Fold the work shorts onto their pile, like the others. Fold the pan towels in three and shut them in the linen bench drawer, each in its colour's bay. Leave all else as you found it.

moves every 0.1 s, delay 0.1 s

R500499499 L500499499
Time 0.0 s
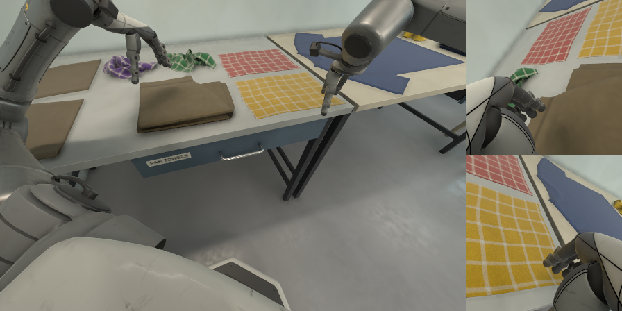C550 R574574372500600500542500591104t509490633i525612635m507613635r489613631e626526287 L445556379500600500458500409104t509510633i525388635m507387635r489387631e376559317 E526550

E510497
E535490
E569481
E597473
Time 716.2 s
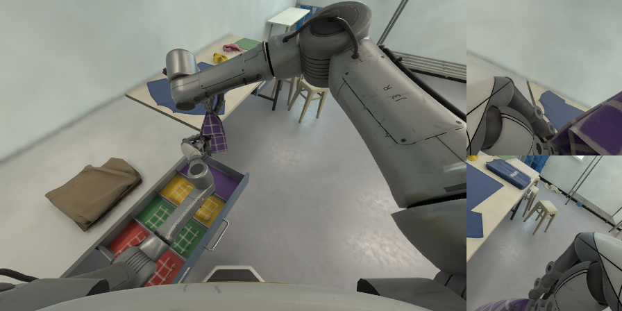C551 R483604392497600505563498578000t517539635i526553635m506558636r489551632e548530337 L465643390527537589592517465000t517460636i526446636m506446637r489449632e436642260 E500552

Rt502521492 Lt503479493i496511496m500508496
Rt502521492 Lt503476491i497513495
Rt502521492 Lt503476491m499508496
Rt502521492 Lt503476491
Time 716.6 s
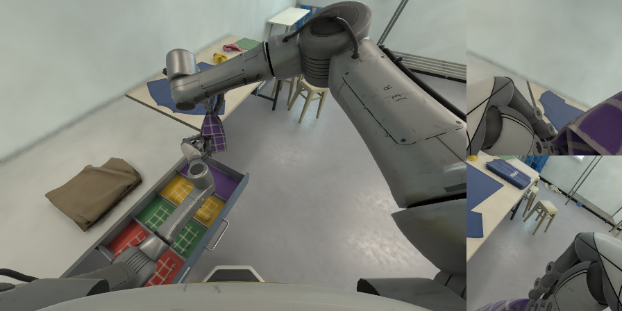C551 R483604392497600505563498578000t517539635i526553635m506558636r489551632e548530337 L465643390527537589592517465000t517459636i526448635m507446637r489449632e436642260 E500552

Rt502521492 Lt503476491i495510496m499509495
Rt502521492 Lt503477491
Rt502521492 Lt503477491
Rt502521492 Lt503477491i496511495
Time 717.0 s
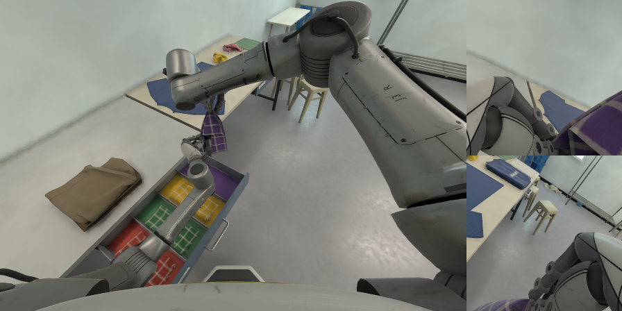C551 R483604392497600505563498578000t517539635i526553635m506558636r489551632e548530337 L465643390527537589592517465000t517459635i526448635m507446637r489449632e436642260 E500552

Rt502521492 Lt503477491
Rt502521492 Lt503477491
Rt502521492 Lt503477492
Rt502521492 Lt503478492
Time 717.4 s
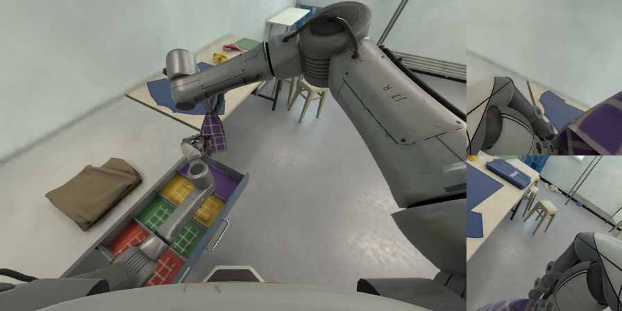C551 R483604392497600505563498578000t517539635i526553635m506558636r489551632e548530337 L465643390527537589592517465000t517458635i525446636m507446637r489449632e436642260 E500552

Rt502521492 Lt503478492
Rt502521492 Lt503478492
Rt502521492 Lt503478492
Rt502521492 Lt503478492
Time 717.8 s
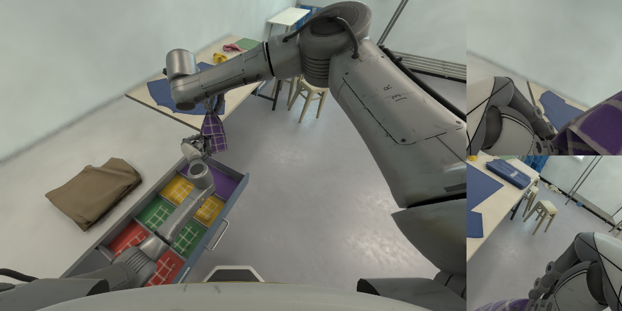C551 R483604392497600505563498578000t517539635i526553635m506558636r489551632e548530337 L465643390527537589592517465000t517458635i525446636m507446637r489449632e436642260 E500552

Rt502521492 Lt503478492
Rt502521492 Lt503478492
Rt502521492 Lt503478492
Rt502521492 Lt503478492
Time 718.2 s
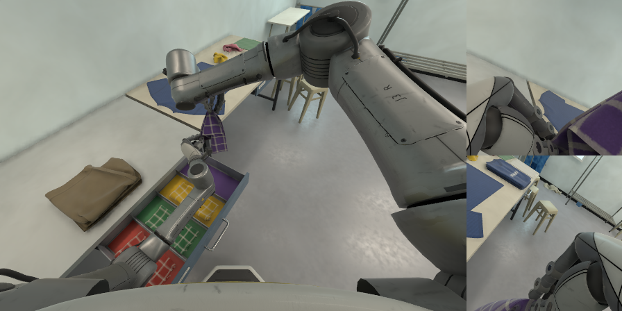C551 R483604392497600505563498578000t517539635i526553635m506558636r489551632e548530337 L465643390527537589592517465000t517458635i525446636m507446637r489449632e436642260 E500552

Rt502521492 Lt503478492
Rt502521492 Lt503478492
Rt502521492 Lt503478492
Rt502521492 Lt503478492
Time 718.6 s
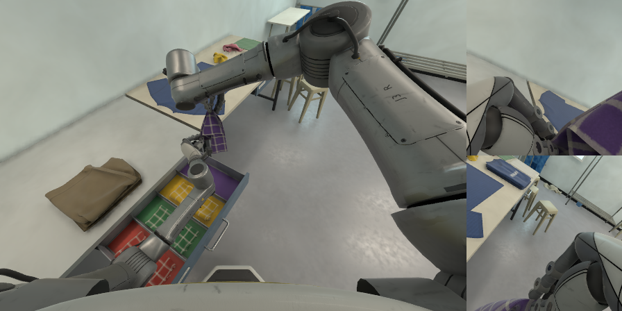C551 R483604392497600505563498578000t517539635i526553635m506558636r489551632e548530337 L465643390527537589592517465000t517458635i525446636m507446637r489449632e436642260 E500552

Rt502521492 Lt503478492
Rt502521492 Lt503478492
Rt502521492 Lt503478492
Rt502521492 Lt503478492
Rt502521492 Lt503478492
Rt502521492 Lt503478492
Rt502521492 Lt503478492
Rt502521492 Lt503478492
Rt502521492 Lt503478492
Rt502521492 Lt503478492
Rt502521492 Lt503478492
Rt502521492 Lt503478492
Rt502521492 Lt503478492
Rt502521492 Lt503478492
Rt502521492 Lt503478492
Rt502521492 Lt503478492
Rt502521492 Lt503478492
Rt502521492 Lt503478492
Rt502521492 Lt503478492
Rt502521492 Lt503478492
Rt502521492 Lt503478492
Rt502521492 Lt503478492
Rt502521492 Lt503478492
Rt502521492 Lt503478492
Rt502521492 Lt503478492
Rt502521492 Lt503478492
Rt502521492 Lt503478492
Rt502521492 Lt503478492
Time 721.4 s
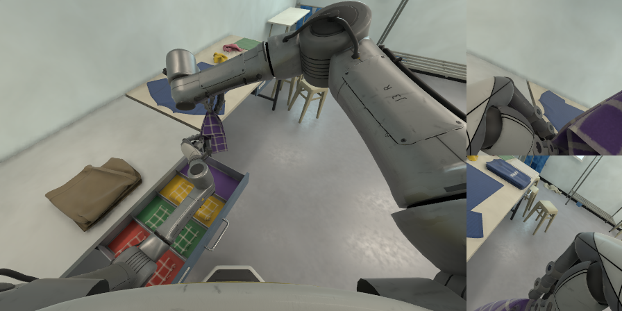C551 R483604392497600505563498578000t517540635i526553635m506558636r489551632e548530337 L465643390527537589592517465000t517458635i525446636m507446637r489449632e436642260 E500552

Rt502521492 Lt503478492
Rt502521492 Lt503478492
Rt502521492 Lt503478492
Rt502521492 Lt503478492
Rt502521492 Lt503478492
Rt502521492 Lt503478492
Rt502521492 Lt503478492
Rt502521492 Lt503478492
Rt502521492 Lt503478492
Rt502521492 Lt503478492
Rt502521492 Lt503478492
Rt502521492 Lt503478492
Rt502521492 Lt503478492
Rt502521492 Lt503478492
Rt502521492 Lt503478492
Rt502521492 Lt503478492
Rt502521492 Lt503478492
Rt502521492 Lt503478492
R501499497499500500500t502521492 L500499498500501501500t503478492
R501500496t502521492 L499499498500503502500t503478492
R501501495t502521492 L498498498499504503500t503478492
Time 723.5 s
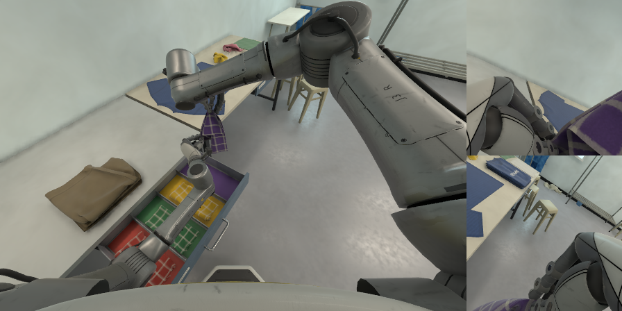C551 R483604392497600504563498578000t517540635i526553635m506558636r489551632e548530336 L465643390527537589592518464000t517458635i525446636m507446637r489449632e435642260 E500552

R502502493t502521492 L496498497498506505500t503478492
R502502492500499501500t502521492 L495498497497507506500t503478492
R501503491t502521492 L494498497497508506500t503478492
R501503490500499500500t502521492 L494498496497508506500t503478492
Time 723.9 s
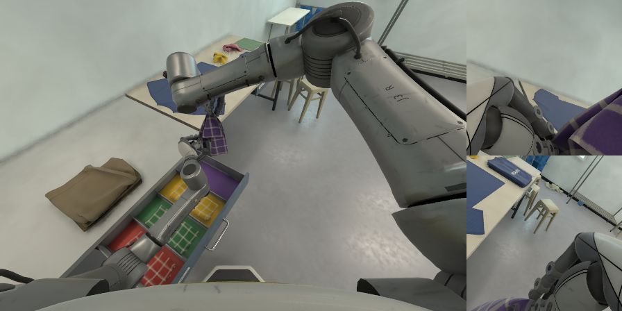C551 R483606389496600504562499579000t517540635i526553635m506558636r489551632e550530337 L463643389533543584586523454000t517458635i525446636m507446637r489449632e428641259 E500552

R502504490500499500500t502521492 L494498496497508506500t503478492
R502503490499498500500t502521492e502499500 L495498496498508506500t503478492e475492503
R502503490t502521492 L496498496498509506500t503478492e475491504
R501503490t502521492 L495497497497509507500t503478492e476491505
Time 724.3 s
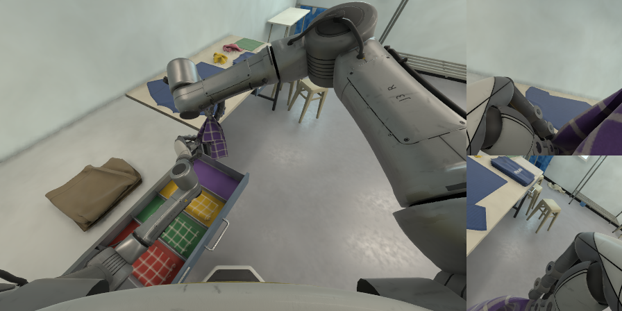C551 R483607385497600504560499580000t517539635i526553635m506558636r489551632e551530337 L461643387538549579579528445000t517458635i525446636m507446637r489449632e420640259 E500552

R501504490500499501500t502521492 L495497497497508507500t503478492e477491506
R501504491t502521492 L495497497497508506500t503478492
R502504491499499500500t502521492 L496498497497508506500t503478492
R502504491499499500500t502521492 L496498497497508507500t503478492
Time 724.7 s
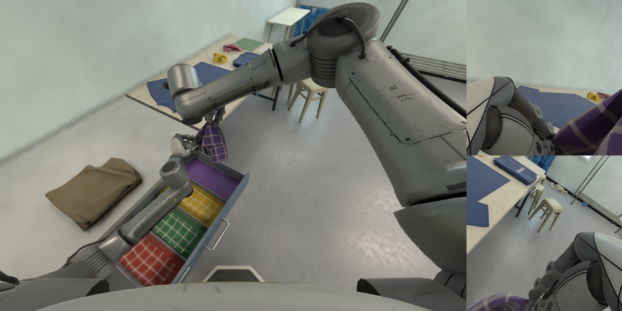C551 R483609382496600504559499581000t517539635i526553635m506558636r489551632e552530337 L459643386542556571568532434000t517458635i525446636m508446637r489449632e410636260 E500552

R501504491500499500500t502521492 L495497496497508507500t503478492
R500504490500498500500t502521492 L495497496497509506500t503478492
R500504490t502521492 L495497497497509506500t503478492
R501504491t502521492 L496496497497508506500t503478492
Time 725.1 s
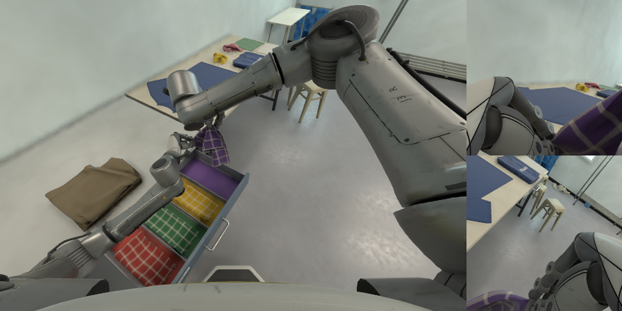C551 R483611378496600503557500582000t517539635i526553635m506558636r489551632e553531337 L457643385545563563556535425000t517458635i525446636m508446637r489449632e400630261 E500552

R501505491500499501500t502521492 L497496497497508506500t503478492
R501505491t502521492 L496496497497508506500t503478492e476478512
R502504491499499500500t502521492 L496496497497508507500t503478492e476476512
R501504491499499500500t502521492 L496497497497508507500t503478492e479477512
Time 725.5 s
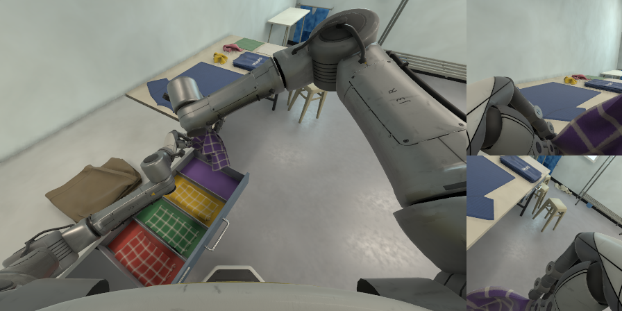C551 R483614375495600503556500583000t517539635i526553635m506558636r489551632e554533338 L455642383546570555544536418000t517458635i525446636m508446637r489449632e390622265 E500552

R500505491500498500500t502521492 L497496497497509506500t503478492
R500505491t502521492 L497497497497509506500t503478492
R500504491500499501500t502521492 L497496497497508506500t503478492
R501504491499499501500t502521492 L497497497497508506500t503478492
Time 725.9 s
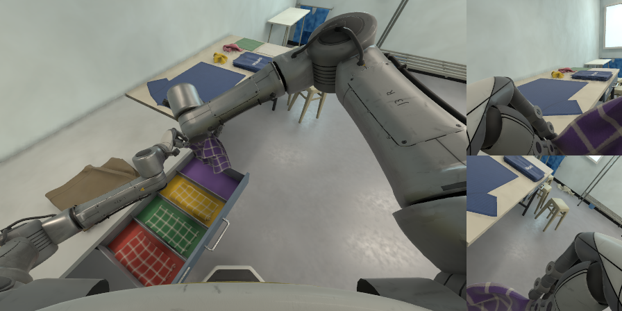C551 R483617371495600502554501584000t517539635i526553635m506558636r489551632e554534338 L453641382545577545528535411000t517458635i525446636m507446637r489449632e380610270 E500552

R502504491t502521492 L497496497497508507500t503478492
R501505491500499500500t502521492e498501500 L496496496497509507500t503478492
R500505491500499500500t502521492 L496496496497509506500t503478492
R500504491500498500500t502521492 L497496496497508506500t503478492
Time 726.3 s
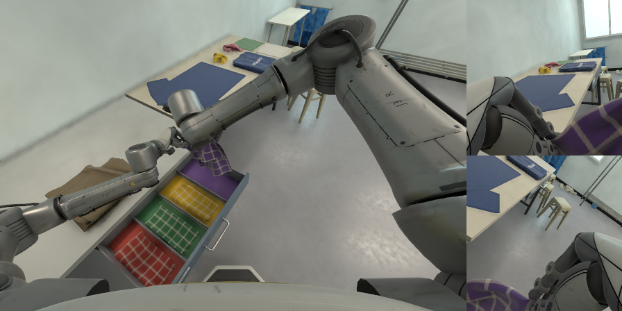C551 R483619368495600502553501585000t517539635i526553635m506558636r489551632e554535338 L451641380543582537515534407000t517458635i525446636m507446637r489449632e375603273 E500552

R501505491t502521492 L497497496497508507500t503478492
R501505491t502521492 L497497496497508507500t503478492
R500505492499499501500t502521492 L497496496497508506500t503478492
R500505492t502521492 L498495496497509506500t503478492
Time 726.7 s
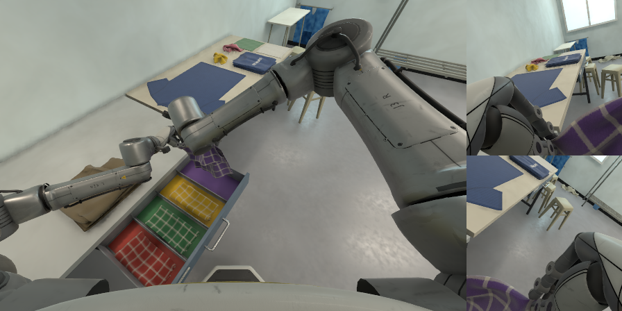C551 R483622364494600501552502586000t517539635i526553635m506558636r489551632e554536338 L449641379538588528500530405000t517458635i525446636m507446637r489449632e369590278 E500552

R500505491500499500500t502521492 L498495497497509506500t503478492
R500506490500498500500t502521492 L498496497497508507500t503478492
R500506490t502521492 L498496497497508507500t503478492
R500505491t502521492 L498496497497508506500t503478492
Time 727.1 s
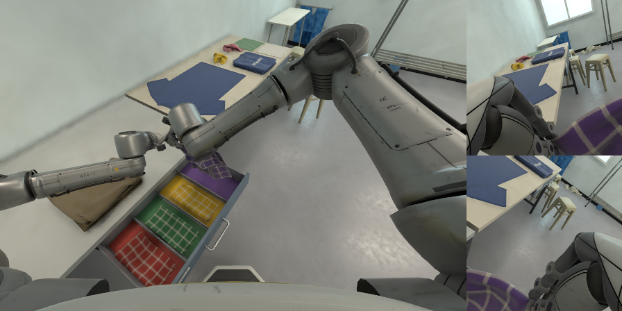C551 R482624361494600501550502587000t517539635i526553635m506558636r489551632e554538338 L448640377533592520487526404000t517458635i525446636m507446637r489449632e367581281 E500552

R499505491500499500500t502521492 L498496496497508506500t503478492
R498505491t502521492 L498497495497508507500t503478492
R499505491499499500500t502521492 L499497496497508507500t503478492
R500505492499499501500t502521492 L499496496496509506500t503478492
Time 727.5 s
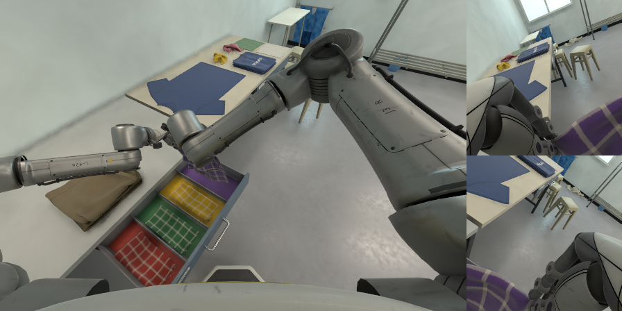C551 R481627358494600500549502587000t517539635i526553635m506558636r489551632e553540338 L446639376526596513473520406000t517458635i525446636m507446637r489449632e366571286 E500552

R500505493500498501500t502521492 L499495496496509506500t503478492
R500505493t502521492 L499495496497508507500t503478492e505469516
R499506492500499500500t502521492e495503500 L499496495497508507500t503478492e506472515
R499506491500499500500t502521492 L498496496497508507500t503478492e507475514
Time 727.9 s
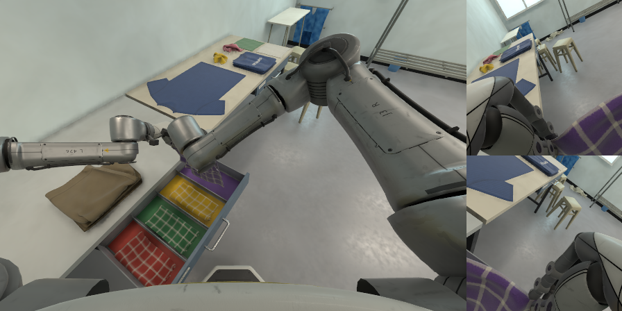C551 R481629355494600500547503588000t517539635i526553635m506558636r489551632e553541338 L445638374519598505460512409000t517458635i525446636m507446637r489449632e367559291 E500552

R499505490500499500500t502521492 L499496496497508507500t503478492e508475514
R499505490499499500500t502521492 L499496495497508506500t503478492e509473515
R499505492499499501500t502521492 L500495496497508506500t503478492e510474514
R499505493500499501500t502521492 L501496497497507506500t503478492
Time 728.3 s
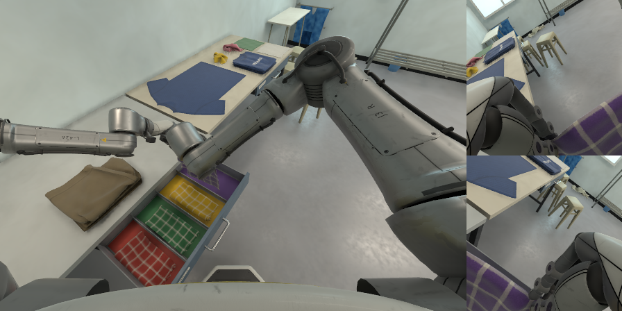C551 R480633351493600499545504589000t517540635i526553635m506558636r489551632e551543338 L444637372509600499448503415000t517458635i525446636m507446637r489449632e370546297 E500552

R499505493500499500500t502521492 L501497496497506506500t503478492
R499503495500499500500t502521492 L500497497498505504500t503478491
R500501496t502521492 L501497497499503503500t503478491
R501500497t502521492 Lt503478492
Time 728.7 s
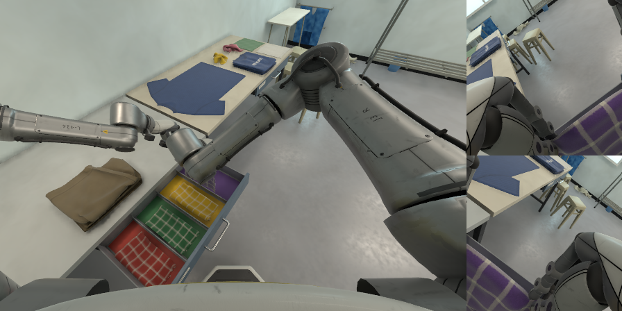C551 R479635349493600499544504590000t517540635i526553635m506558636r489551632e550545338 L443636371502600495442498419000t517458635i525446636m507446637r489449632e373540300 E500552

Rt502521492 Lt503478492
Rt502521492 L501499499500501500500t503478492
Rt502521492 Lt503478492
Rt502521492 Lt503478492
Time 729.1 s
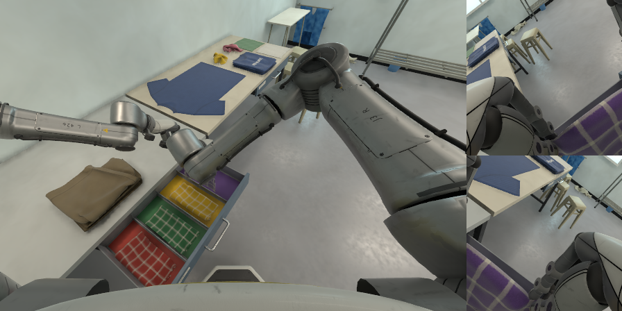C551 R479635349493600499544504590000t517540635i526553635m506558636r489551632e550545338 L443636371502600495441497419000t517458635i525446636m507446637r489449632e373540300 E500552

Rt502521492 Lt503478492
R501499499t502521492 Lt503478492
Rt502521492 Lt503478492
Rt502521492 Lt503478492
Rt502521492 Lt503478492
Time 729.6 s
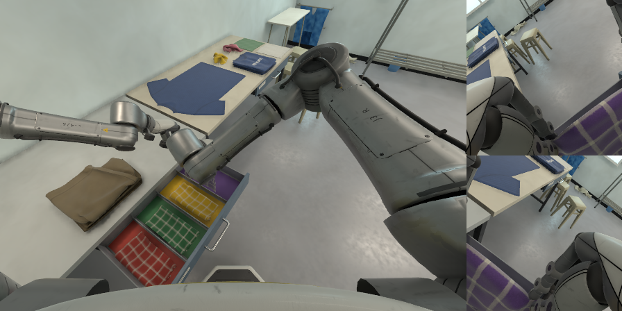C551 R479635349493600499544504590000t517540635i526553635m506558636r489551632e550545338 L443636371502600495441497419000t517458635i525446636m507446637r489449632e373540300 E500552

Rt502521492 L502499498t503478492
Rt502521492 Lt503478492
Rt502521492 L502499499t503478492
Rt502521492 Lt503478492
Rt502521492 Lt503478492
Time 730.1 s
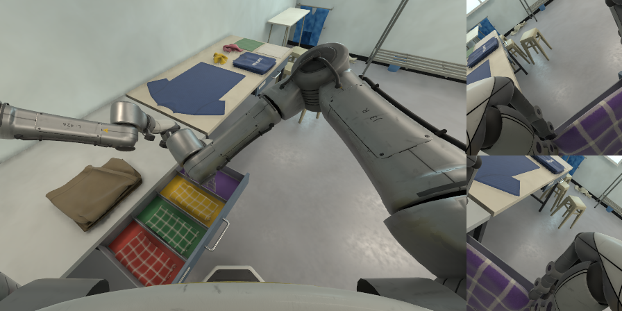C551 R479635349493600499544504590000t517539635i526553635m506558636r489551632e550545338 L443636371502600495441497419000t517458635i525446636m507446637r489449632e373540300 E500552

Rt502521492 Lt503478492
Rt502521492 Lt503478492
Rt502521492 Lt503478492
Rt502521492 Lt503478492
Rt502521492 Lt503478492
Rt502521492 L501500498t503478492
R501501497t502521492 L500502497t503478492
R500504496t502521492 L499504496t503478492
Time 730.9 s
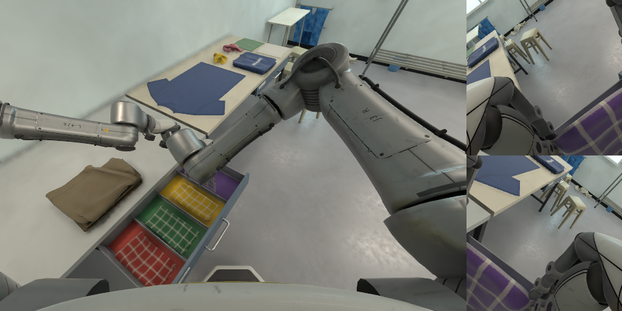C551 R479635349493600499544504590000t517540635i526553635m506558636r489551632e550545338 L443636371502600495441497419000t517458635i525446636m507446637r489449632e373540300 E500552

R499507495t502521492 L498506494t503478492
R499510494t502521492 L497509493t503478492
R499513493t502521492 L496512492t503478492
R498515493t502521492 L495514492499499500500t503478492
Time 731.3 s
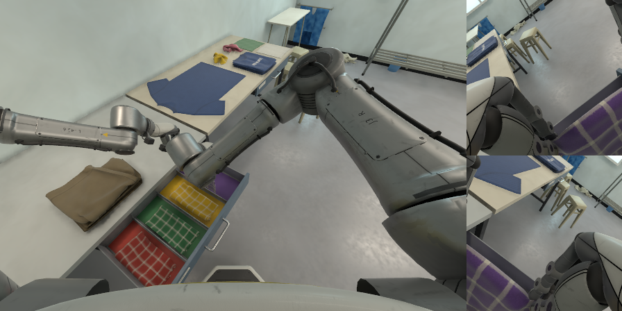C551 R478639347493600499544504590000t517540635i526553635m506558636r489551632e548549337 L442640369502600495441497419000t517458635i525446636m507446637r489449632e371544299 E500552

R497515494501499500500t502521492 L496516492t503478492
R498516494t502521492 L497516494t503478492
R499516495t502521492e498519498 L498516495t503478492
R499516495t502521492e502527497 L499517495t503478492
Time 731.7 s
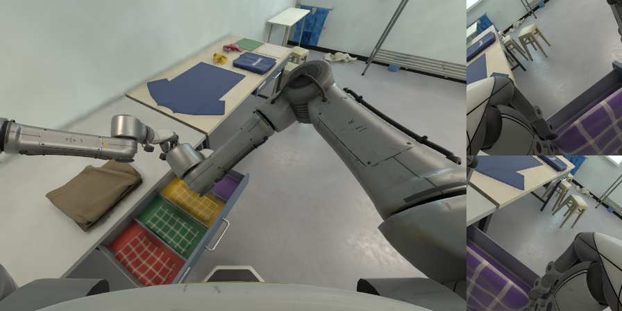C551 R477645346494600499544503590000t517540635i526553635m506558636r489551632e547553337 L440646367502600494442496419000t517458635i525446636m507446637r489449632e371548298 E500552

R500517496t502521492 L500517496t503478492
R501517498499500501500t502521492 L500516498t503478492
R501517498t502521492 L500517498t503478492
R500517498t502521492e500521496 L500517498499500500500t503478492
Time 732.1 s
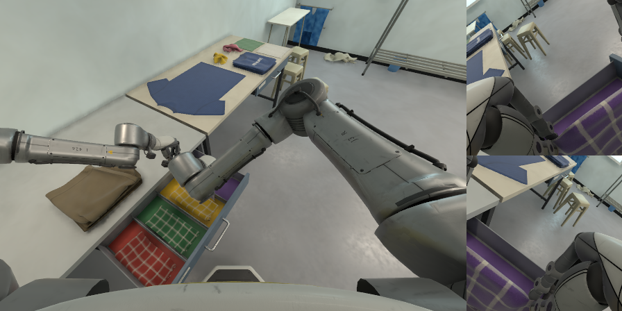C551 R477652345493600499544504590000t517540635i526553635m506558636r489551632e547562336 L439654366502600494442496419000t517458635i525446636m507446637r489449632e371554297 E500552

R500515498t502521492e504522496 L500515498t503478492
R501513498t502521492e503520496 L501513498500500501500t503478492
R501509499t502521492e502513497 L501509498t503478492
R501506498t502521492 L501506499t503478492
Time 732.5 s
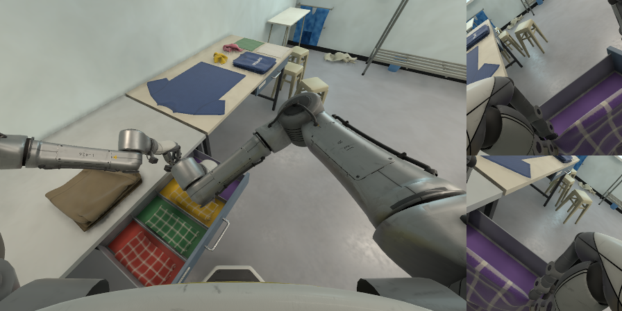C551 R476659344493600498544505590000t517540635i526553635m506558636r489551632e548570334 L439660365502600493442495419000t517458635i525446636m507446637r489449632e372559298 E500552

Rt502521492 Lt503478492
Rt502521492 L501500498t503478492
Rt502521492 Lt503478492
Rt502521492 L501499499t503478492
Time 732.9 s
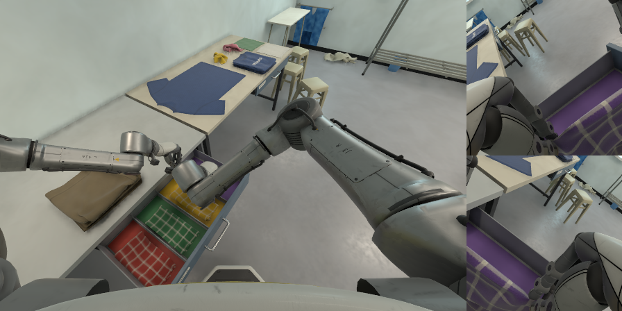C551 R476661344493600498544505590000t517540635i526553635m506558636r489551632e548572334 L439662365501600493442495419000t517458635i525446636m507446637r489449632e372561298 E500552

Rt502521492 Lt503478492
Rt502521492 Lt503478492
Rt502521492 Lt503478492
Rt502521492 Lt503478492
Rt502521492 Lt503478492
Rt502521492 Lt503478492
Rt502521492 Lt503478492
R502499501t502521492 L502499500t503478492
R503500503t502521492 L503499502t503478492
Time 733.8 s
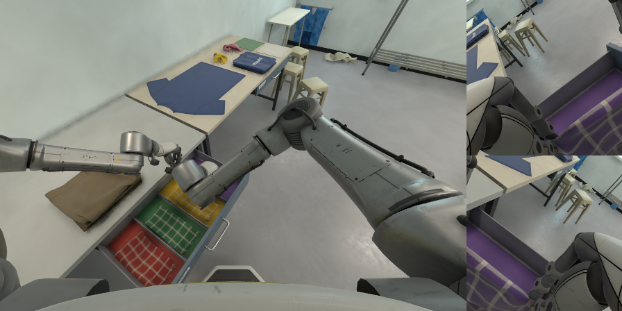C551 R476660344493600498544505590000t517540635i526553635m506558636r489551632e548572334 L439662365501600493442495419000t517458635i525446636m507446637r489449632e372561298 E500552

R505501506t502521492 L506500506t503478492
R507501508t502521492 L508500509501500500500t503478492
R509502511501500499500t502521492 L509501512t503478492
R510503513t502521492 L510503513501501499500t503478492
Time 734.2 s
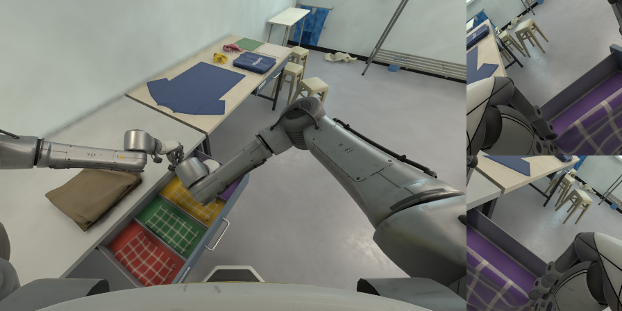C551 R479661348493600499544504590000t517539635i526553635m506558636r489551632e550572334 L442663370502600494442496419000t517458635i525446636m507446637r489449632e375562301 E500552

R510504514502500499500t502521492 L510504514502500499500t503478492
R511505514t502521492 L511503514502500499500t503478492
R510505513502500500500t502521492e504498501 L511504514t503478492
R510505513t502521492e503498501 L511504514502500500500t503478492
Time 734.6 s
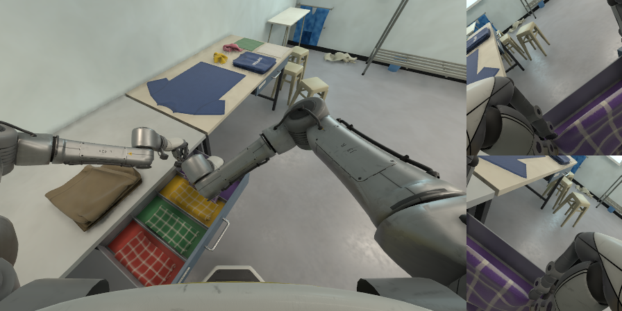C551 R483664355494600501544502590000t517539635i526553635m506558636r489551632e553572334 L446665376503600495441498419000t517458635i525446636m507446637r489449632e379565305 E500552

R510505513502500499500t502521492e503501500 L510504514502500499500t503478492
R510506513t502521492 L509505513502500499500t503478492
R510507513502500499500t502521492 L509507513502500499500t503478492
R510507513502500499500t502521492 L509507512502500499500t503478492
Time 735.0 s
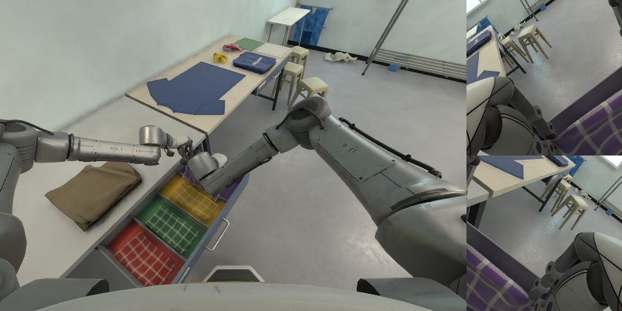C551 R486666360496600503544500590000t517539635i526553635m506558636r489551632e554572334 L449667382504600497441500419000t517458635i525446636m507446637r489449632e383567308 E500552

R510508512502500499500t502521492 L510508512502500499500t503478492
R510508512502501499500t502521492 L510509512503500499500t503478492
R510508513502500499500t502521492 L510509511t503478492
R508508512502500499500t502521492 L510509511502500499500t503478492
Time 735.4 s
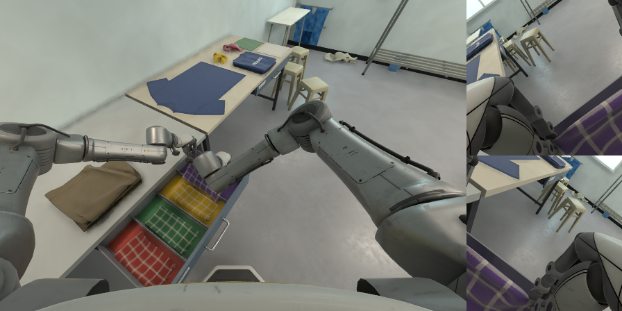C551 R490670366497600505544496590000t517539635i526553635m506558636r489551632e555574334 L453672388506600500441504419000t517458635i525446636m507446637r489449632e388573311 E500552

R508509512502500499500t502521492 L509509511503500499500t503478492
R508510510502500499500t502521492e497505498 L509510511503500499500t503478492
R509510510503500499500t502521492 L509511511502500499500t503478492
R508510510503500499500t502521492 L508511511503500499500t503478492
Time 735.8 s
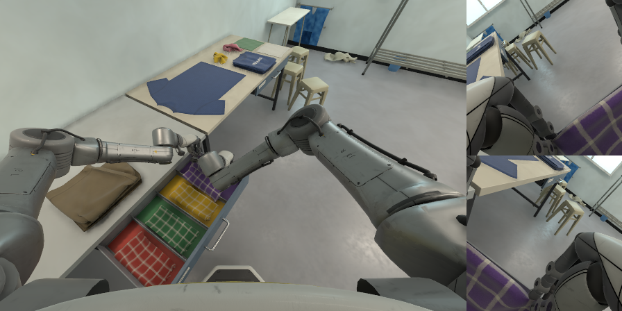C551 R493675372500600508544493590000t517539635i526553635m506558636r489551632e555577333 L457677394508600503441507420000t517458635i525446636m507446637r489449632e395580314 E500552

R508512510503500499500t502521492 L507512510503500499500t503478492
R508512510503500499500t502521492e502521492 L507513509503499499500t503478492
R507512509503500499500t502521492e503522491 L506512508503500499500t503478492
R507512507502500499500t502521492 L505511506503500499500t503478492
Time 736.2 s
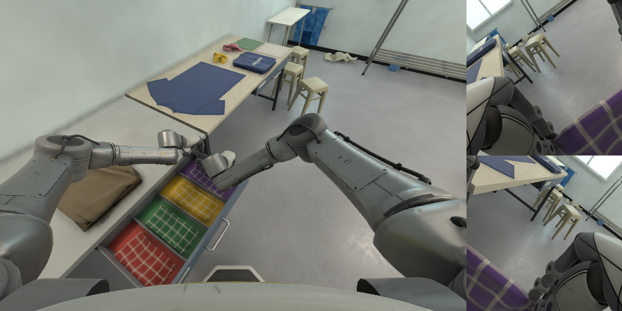C551 R496680377501599511544489589000t517539635i526553635m506558636r489551632e555582331 L459683398509599506441510420000t517458635i525446636m507446637r489449632e399585314 E500552

R505509505502500499500t502521492 L505507505t503478492
R504507503t502521492 L504505503502500499500t503478492
R503504502t502521492 L503502502t503478492
R502501500501500500500t502521492 Lt503478492
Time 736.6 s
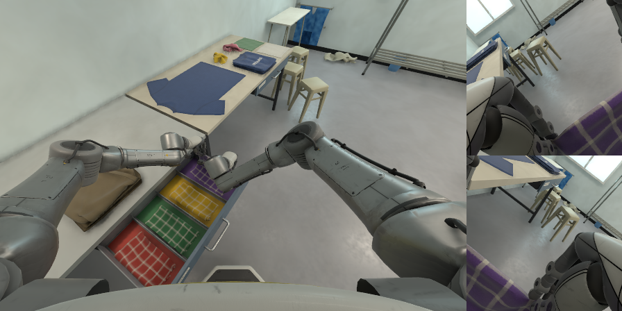C551 R497685379502599513544487589000t517539635i526553635m506558636r489551632e555587329 L461686401511599509441514420000t517458635i525446636m507446637r489449632e404590314 E500552

Rt502521492 Lt503478492
Rt502521492 L501499498t503478492
Rt502521492 Lt503478492
Rt502521492 Lt503478492
Rt502521492 Lt503478492
Rt502521492 Lt503478492
R501499499t502521492 L501499498t503478492
R501500499501500499500t502521492 L501501498501499499500t503478492
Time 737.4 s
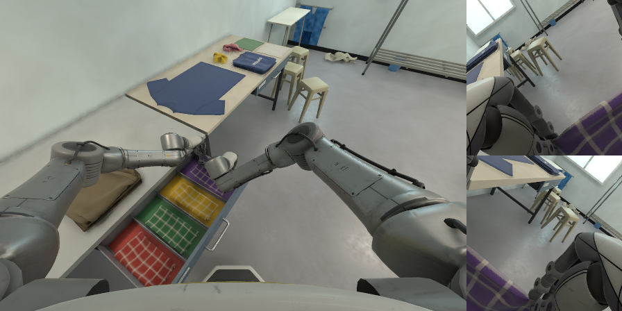C551 R497685379502599514544486589000t517539635i526553635m506558636r489551632e555587329 L461686401511599509441514420000t517458635i525446636m507446637r489449632e404591314 E500552

R501503498503500498500t502521492 L501503498502499498500t503478492
R501504498504500498500t502521492 L501505497504500498500t503478492
R500506498505500498500t502521492 L502506498505500497500t503478492
R500508499505500497500t502521492 L501508498505500497500t503478492
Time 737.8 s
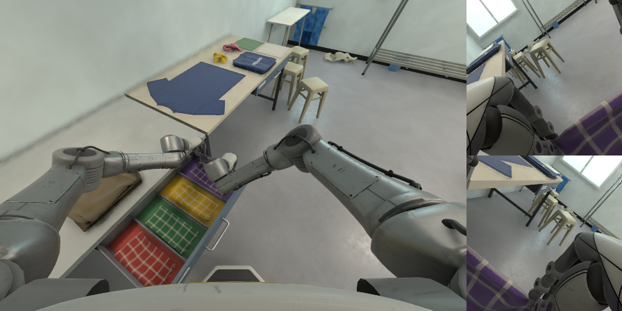C551 R498686379505598517543482588000t517539635i526553635m506558636r489551632e553589328 L461688401513598512442518421000t517458635i525446636m507446637r489449632e404595311 E500552

R500509498505500497500t502521492e492519489 L500509498505500497500t503478492
R500508498505500497500t502521492e494520488 L499509497505499497500t503478492
R501509498504500498500t502521492e493517489 L500508497505500497500t503478492
R500508498504499498500t502521492 L499507497504500498500t503478492
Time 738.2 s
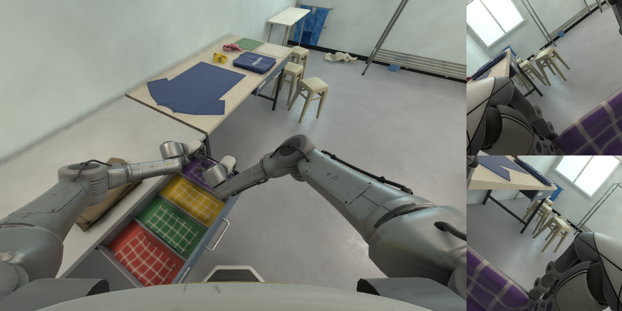C551 R497690380509597524542474587000t517539635i526553635m506558636r489551632e551595324 L461692401518597519443526422000t517458635i525446636m507446637r489449632e405604305 E500552

R501506498t502521492 L500505498503500499500t503478492
R501504498502500499500t502521492 L500505498502500499500t503478492
Rt502521492 Lt503478492
R501500499501500500500t502521492 L501500498t503478492
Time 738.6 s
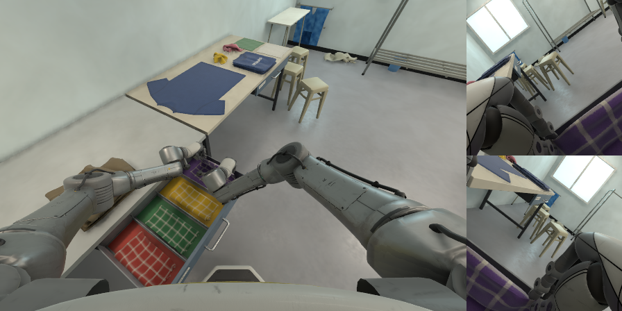C551 R497693380511595528541470586000t517539635i526553635m506558636r489551632e548599321 L461695401520595523444530423000t517458635i525446636m507446637r489449632e407609303 E500552

Rt502521492 Lt503478492
Rt502522492 L501499498t503478492
Rt502522492 Lt503478492
Rt502521492 Lt503478492
Rt502521492 Lt503478492
R501498498t502521492 L501498498t503478492
R501497498t502522492 L501496498t503478492
